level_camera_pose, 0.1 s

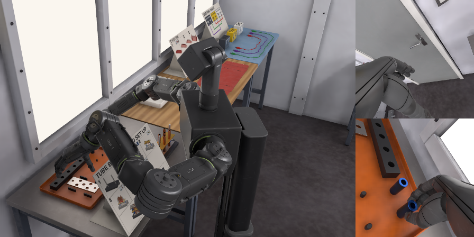R -396 1180 1573, 0 100 0, -97 0 -26, 12, tips 12 28 104, 20 54 106, 5 50 105, -8 34 53, -18 33 48. L -285 774 909, 0 100 0, 99 0 12, 81, tips 13 10 103, 18 -89 104, 3 -90 105, -11 -90 102, -24 -88 86. Base. Camera 2071, 2 53 85, 100 -4 0
R401795643500600500403500474012t500500500i500500500m500500500r500500500l500500500 L429693477500600500599500512081t500500500i500500500m500500500r500500500l500500500 B500500500

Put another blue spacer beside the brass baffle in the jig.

R401795643500600500403500474000t501507498i499495498m500497498r500500498l501500498
